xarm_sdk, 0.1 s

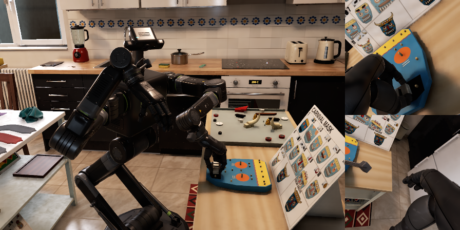R 380 -351 291, 0 0 -100, 100 0 0, 96, tips 15 -12 123, 21 106 124, 4 106 125, -13 107 122, -28 104 102. L 493 -132 47, 1 0 -100, -89 -46 -1, 8, tips 15 -31 124, 15 -64 125, 7 -45 63, -10 -43 56, -22 -41 51. Base. Camera 953 -1075 651, -54 77 -34, 83 56 -3
right.set_servo_cartesian([380.2, -350.7, 290.6, 179.8, 0.0, 89.9])
right.set_gripper_position(850)
right.move_thumb(14.9, -12.0, 123.1)
right.move_index(21.1, 105.6, 124.2)
right.move_middle(3.9, 106.2, 125.3)
right.move_ring(-12.6, 106.7, 121.6)
right.move_little(-28.2, 104.4, 102.2)
left.set_servo_cartesian([492.8, -131.6, 46.9, -179.7, -0.2, -62.8])
left.set_gripper_position(72)
left.move_thumb(15.1, -31.2, 124.0)
left.move_index(15.2, -63.8, 124.8)
left.move_middle(6.8, -44.8, 63.1)
left.move_ring(-10.1, -43.0, 56.0)
left.move_little(-21.7, -41.3, 51.2)
base.move(0.0, 0.0, 0.0)

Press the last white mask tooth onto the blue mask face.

right.set_servo_cartesian([380.2, -350.8, 290.5, 179.8, 0.0, 89.9])
left.set_servo_cartesian([492.1, -130.8, 38.7, -179.7, -0.3, -62.8])
left.set_gripper_position(0)
left.move_thumb(16.1, -45.2, 120.0)
left.move_index(17.2, -50.8, 120.8)
left.move_middle(6.8, -44.8, 63.0)
left.move_ring(-10.2, -43.3, 55.7)
left.move_little(-21.1, -40.5, 51.4)
